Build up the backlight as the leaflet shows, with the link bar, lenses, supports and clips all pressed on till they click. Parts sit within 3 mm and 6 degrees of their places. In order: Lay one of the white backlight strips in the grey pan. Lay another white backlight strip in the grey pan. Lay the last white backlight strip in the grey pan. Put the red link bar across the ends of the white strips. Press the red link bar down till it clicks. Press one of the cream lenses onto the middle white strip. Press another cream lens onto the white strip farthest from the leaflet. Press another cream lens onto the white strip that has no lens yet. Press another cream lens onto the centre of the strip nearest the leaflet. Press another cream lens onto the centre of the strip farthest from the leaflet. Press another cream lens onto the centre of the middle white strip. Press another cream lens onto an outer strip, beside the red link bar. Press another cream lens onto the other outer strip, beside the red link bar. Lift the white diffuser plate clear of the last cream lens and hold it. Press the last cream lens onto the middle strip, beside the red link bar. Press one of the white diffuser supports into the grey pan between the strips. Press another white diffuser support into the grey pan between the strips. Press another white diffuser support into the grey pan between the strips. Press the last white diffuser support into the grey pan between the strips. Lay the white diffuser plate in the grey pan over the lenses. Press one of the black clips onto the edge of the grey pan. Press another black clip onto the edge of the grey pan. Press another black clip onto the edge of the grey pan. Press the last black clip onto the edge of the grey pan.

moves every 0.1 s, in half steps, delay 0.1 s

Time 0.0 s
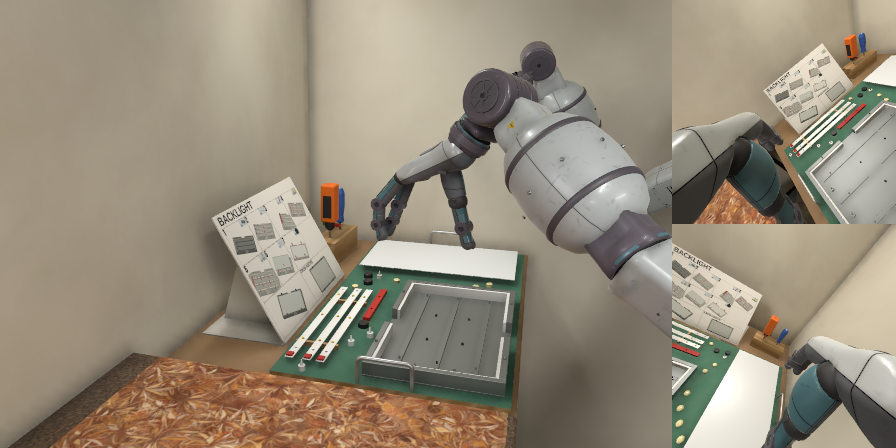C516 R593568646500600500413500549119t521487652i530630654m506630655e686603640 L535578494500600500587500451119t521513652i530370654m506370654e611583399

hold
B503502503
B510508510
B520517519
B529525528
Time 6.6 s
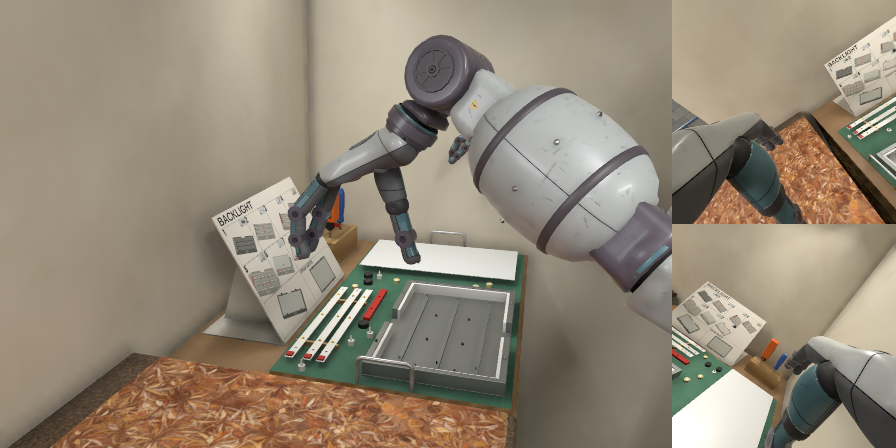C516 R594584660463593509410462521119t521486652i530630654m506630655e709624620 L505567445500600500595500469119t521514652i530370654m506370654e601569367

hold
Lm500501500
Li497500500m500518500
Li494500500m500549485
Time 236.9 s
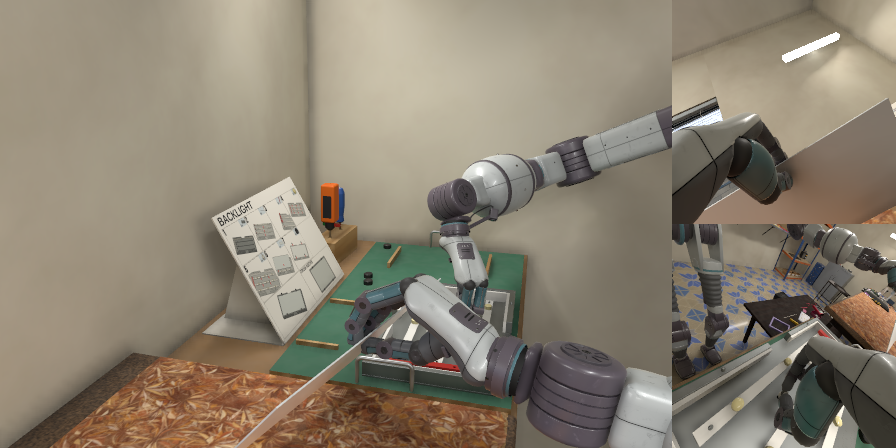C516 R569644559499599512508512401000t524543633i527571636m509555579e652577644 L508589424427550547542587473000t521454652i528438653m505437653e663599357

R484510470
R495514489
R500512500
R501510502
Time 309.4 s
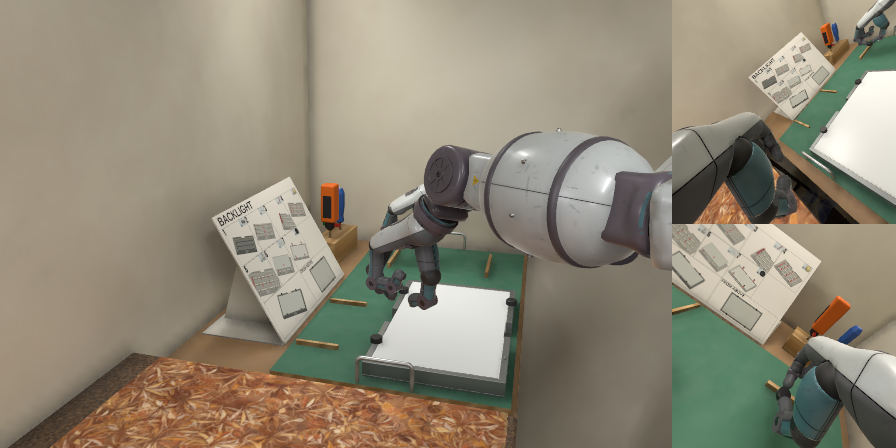C516 R545633646499600501403499525006t524538633i527575636m509555584e673619618 L523601475500600500573500432013t525465633i526419635m509445593e600538358

R520502390498474497500
R519500391497474500500
R520502390497472500500
R522502392499472498500
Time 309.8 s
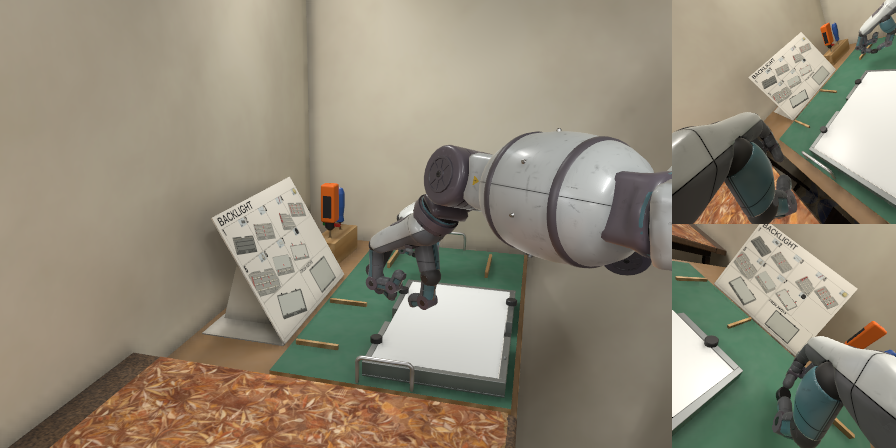C516 R550633623499600501400499506006t524538633i527575636m509555584e678624613 L523601475500600500573500432013t525465633i526419635m509445593e600538358

R522502392499474498500
R522502392497474500500
R522502389497472500500
R523502391499472498500e502514474
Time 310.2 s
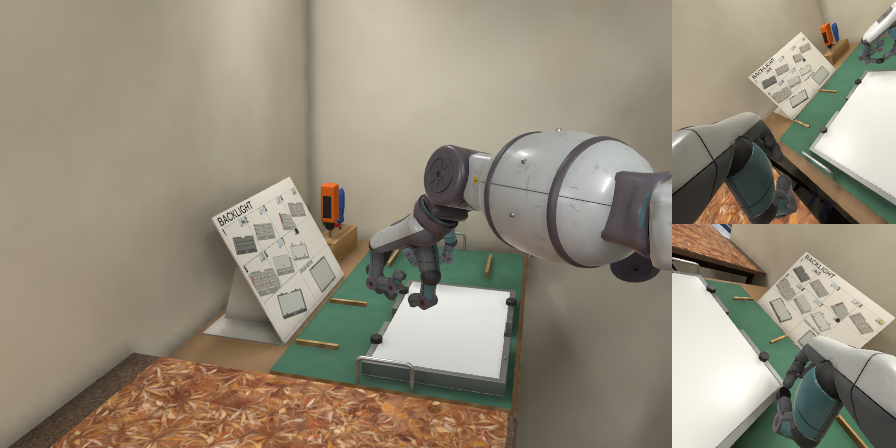C516 R554633600499600501401499487006t524538633i527575636m509555584e681627610 L523601475500600500573500432013t525465633i526419635m509445593e600538358

R520502390499472498500
R520502390499474498500
R522502392499474498500
R523502391497474500500
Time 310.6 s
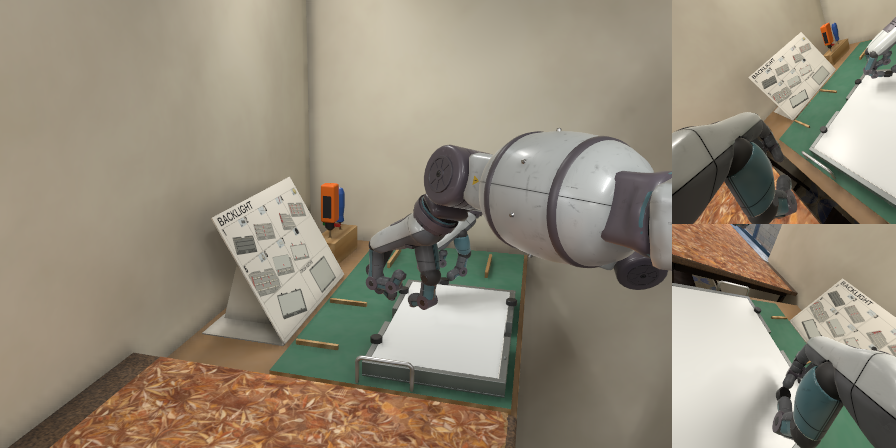C516 R559633576499600501405500468006t524538633i527575636m509555584e682630604 L523601475500600500573500432013t525465633i526419635m509445593e600538358

R522500392497474500500
R520500393499474498500e483512465
R520498393499474498500
R522498392499476498500
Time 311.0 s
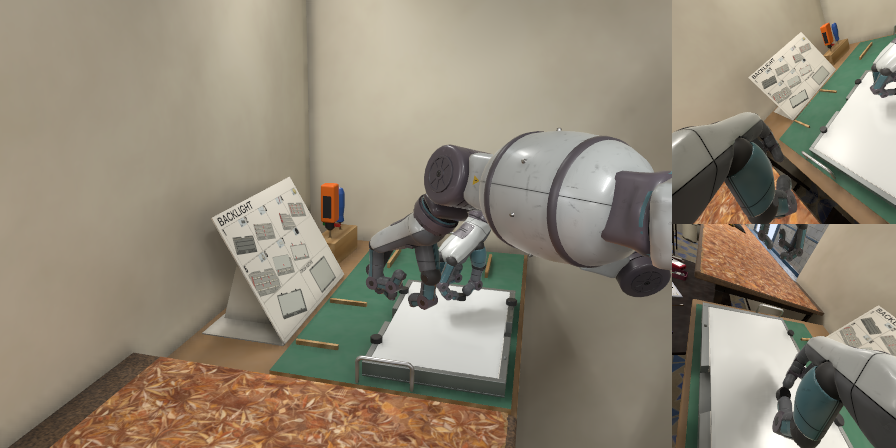C516 R564633553500600501413500450006t524538633i527575636m509555584e679632599 L523601475500600500573500432013t525465633i526419635m509445593e600538358

R521498395499476498500
R521498395497478500500 L500500500
R521498395497478500500
R521500395497478500500e478510452
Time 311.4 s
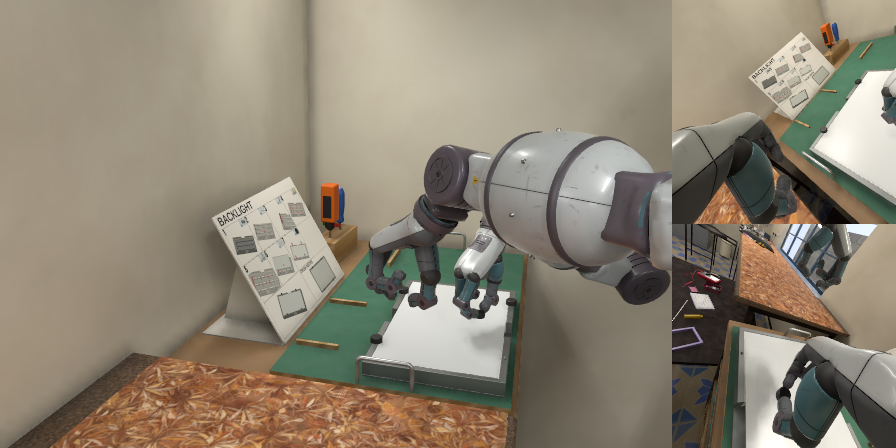C516 R568633530500600500423500436006t524538633i527575636m509555584e675634591 L523601475500600500573500432013t525465633i526419635m509445593e600538358

R521502395500480500500e473500472
R519508406500482500500e472490498
R514510426498486501500e480492497
R509512454497492500500
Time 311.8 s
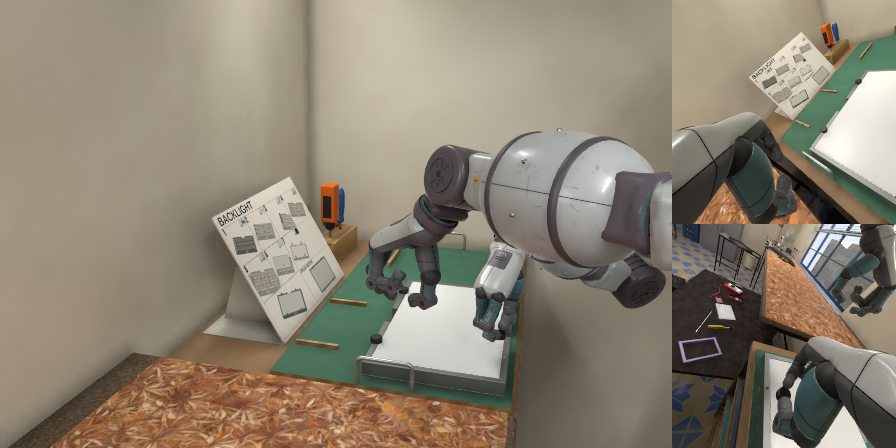C516 R573633509500600501433501425006t524538633i527575636m509555584e669634586 L523601475500600500573500432013t525465633i526419635m509445593e600538358

R506508481
Rt501504499i500497499
hold
hold
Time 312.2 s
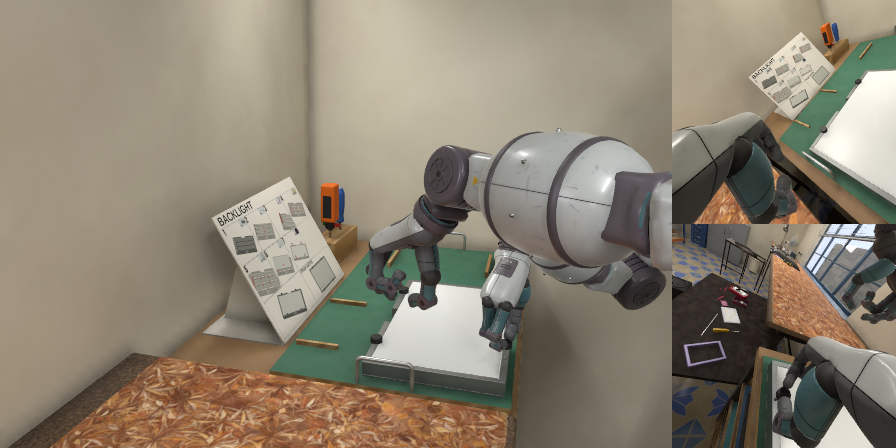C516 R574635505500600500435500424006t524539633i527575636m509555584e668634584 L523601475500600500573500432013t525465633i526419635m509445593e600538358

R500512500
R499524498
R499526498
R499518498
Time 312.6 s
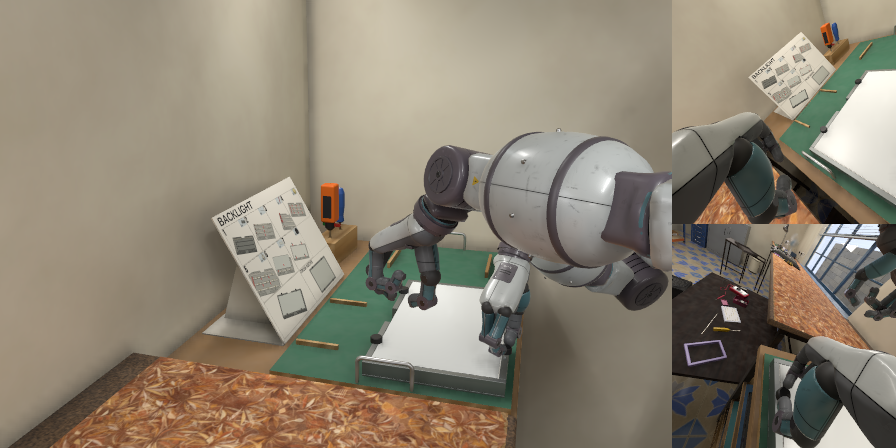C516 R574638505500600500435500424006t524539633i526575636m509555584e670634584 L523601475500600500573500432013t525465633i526419635m509445593e600538358

R500512500
R500512500
R500514500
R500516500t501504498i501496498m500500499
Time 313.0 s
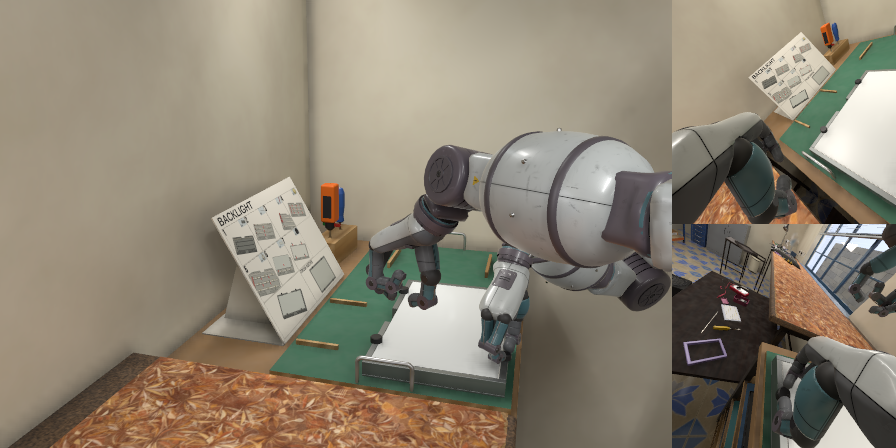C516 R574641505500600500435500424006t525539633i526575636m509555584e671635584 L523601475500600500573500432013t525465633i526419635m509445593e600538358

R498516501
Ri501495498m500500497
R498506501
R500500500t501505500i501494498m500501497
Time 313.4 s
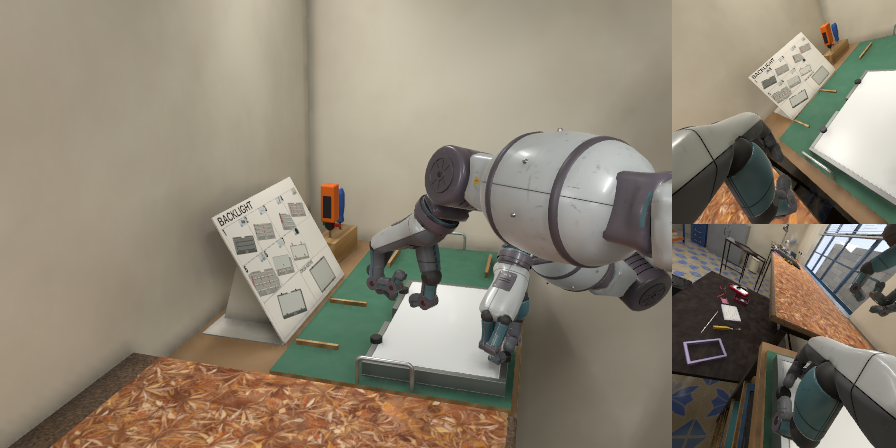C516 R574641505500600500435500424006t525538632i527576635m509555582e672635584 L524601475500600500573500432013t525465633i526419635m509445593e600538358

hold
hold
hold
hold
Rt500504499i500496498m500500499
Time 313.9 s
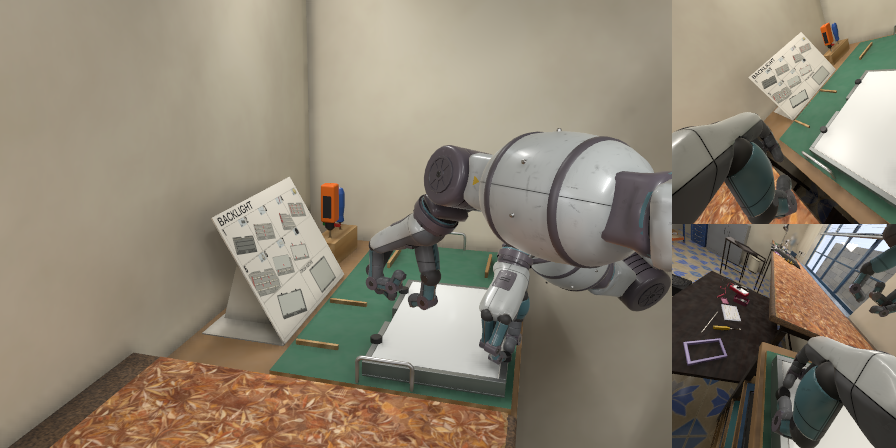C516 R574641505500600500435500424006t525539633i527576636m509556579e671635584 L523601475500600500573500432013t525465633i526419635m509445593e600538358

Rt500501500i500498500
Rt500499500i500501500m500500501
R498502501m500500501
Rt500498500i500501500
Ri500501500
Rt500496501i500503500
Rt500497500i499505500
Rt500498500
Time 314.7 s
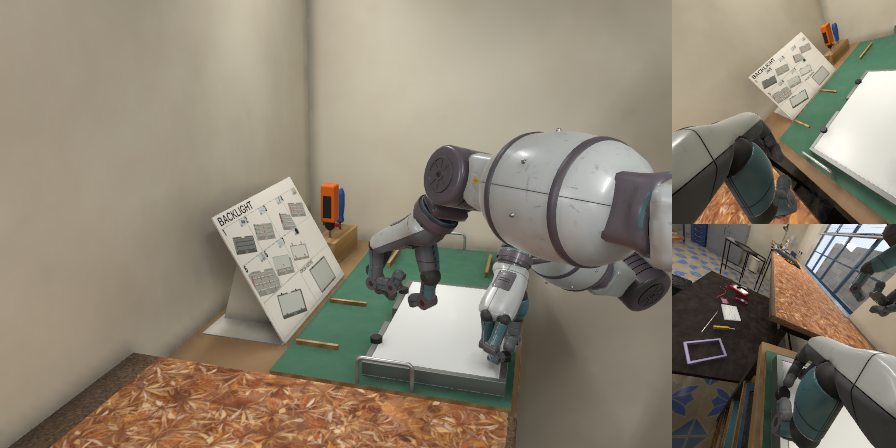C516 R573641505500600500435500424010t525536633i527578636m509556580e671635584 L523601475500600500573500432013t525465633i526419635m509445593e600538358

Rm500499505
R500496500m500499509
R500478500m500499509
R501452502t499500500m500500507
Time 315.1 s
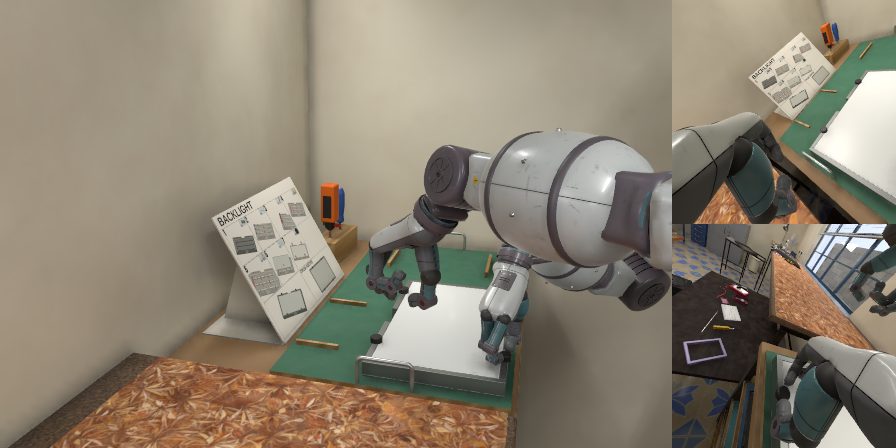C516 R573641505500600500435500424013t525534633i526582636m509555585e671635584 L523601475500600500573500432013t525465633i526419635m509445593e600538358

R502422503m500500504e450470533
R507406510m500500503e438462541
R520404528
R535416546
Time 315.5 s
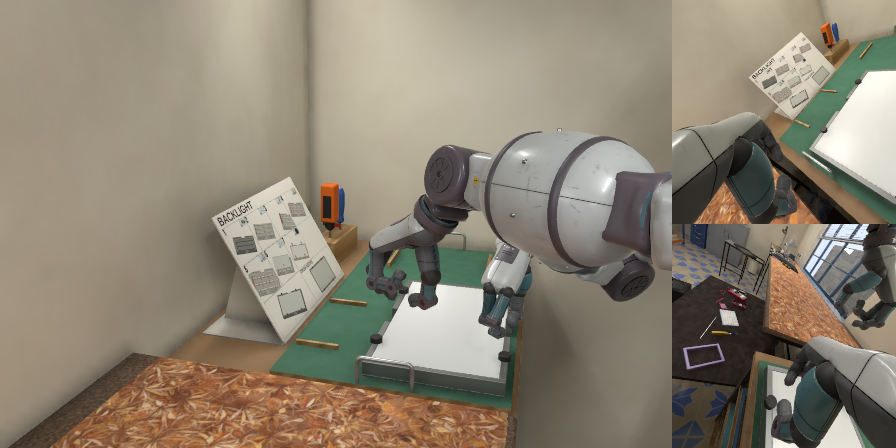C516 R574626506499600500435500424013t524534633i526582636m509554592e662630589 L523601475500600500573500432013t525465633i526419635m509445593e600538358

R547424563
R550432567
R544446562
R532460549
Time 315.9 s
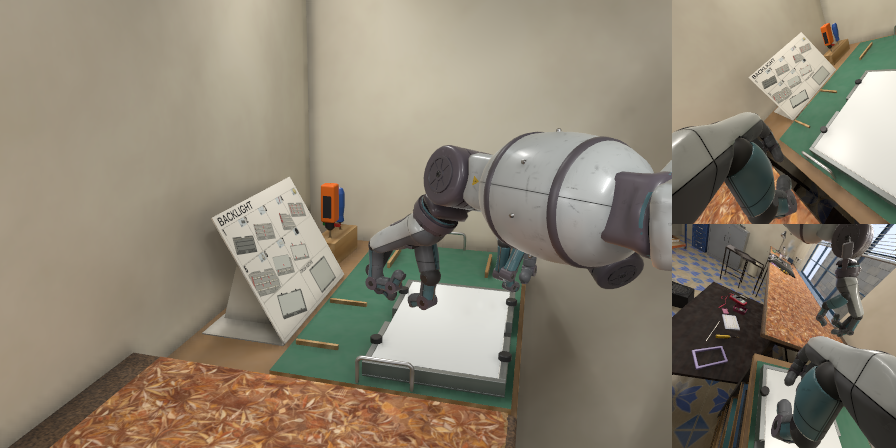C516 R583609517499600500435499424013t524534633i526582636m509554593e662626598 L523601475500600500573500432013t525465633i526419635m509445593e600538358

R516478526
hold
hold
hold
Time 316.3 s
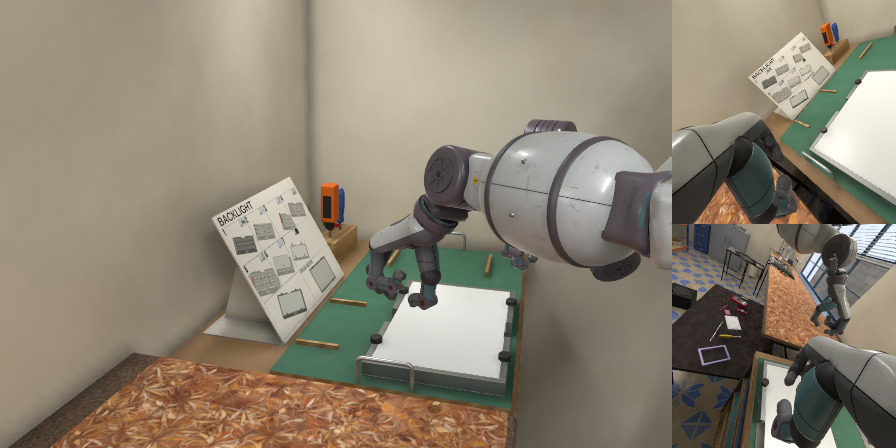C516 R587604524499600500435499424013t524534633i526582636m509554593e663624603 L523601475500600500573500432013t525465633i526419635m509445593e600538358

hold
hold
hold
hold
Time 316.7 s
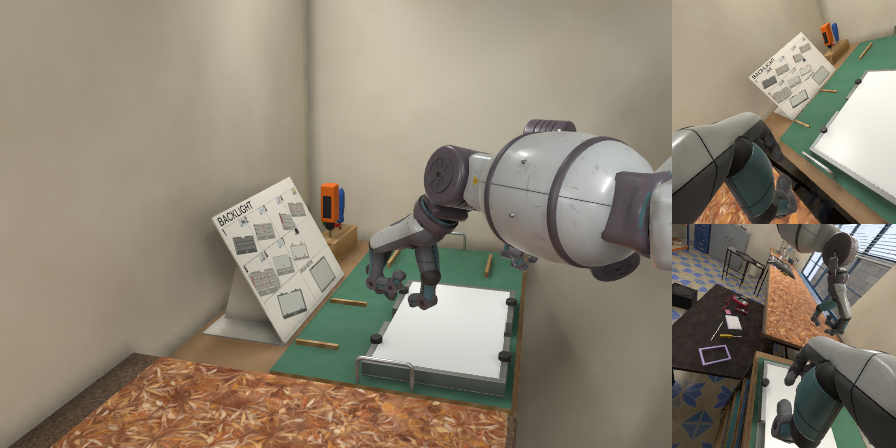C516 R587604524500600500435500424013t524534633i526582636m509554593e662624603 L523601475500600500573500432013t525465633i526419635m509445593e600538358

hold
hold
hold
hold
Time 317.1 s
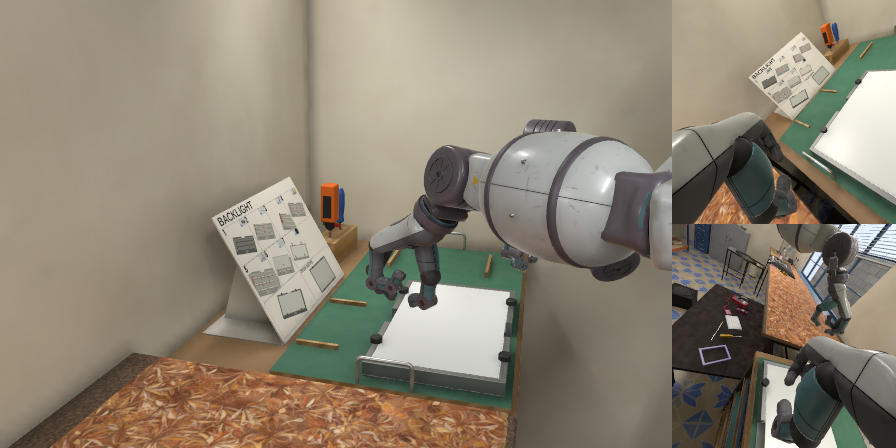C516 R587604524500600500435500424013t524534633i526582636m509554593e662624603 L523601475500600500573500432013t525465633i526419635m509445593e600538358

hold
hold
hold
hold
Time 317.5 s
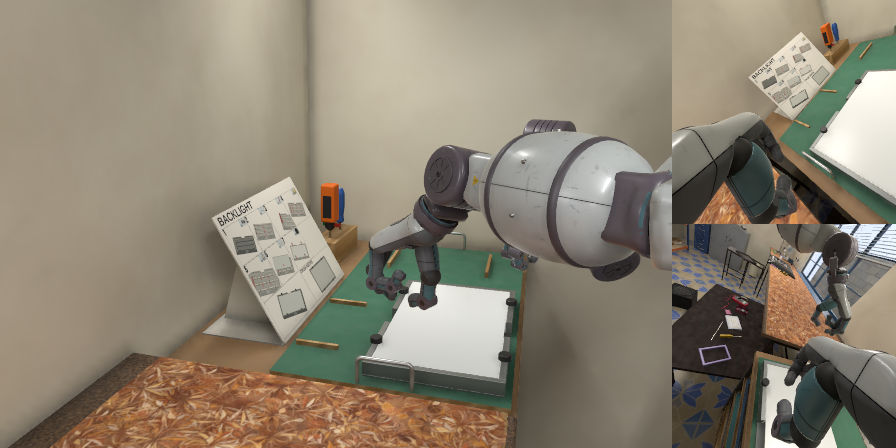C516 R587604524500600500435500424013t524534633i526582636m509554593e662624603 L523601475500600500573500432013t525465633i526419635m509445593e600538358

done
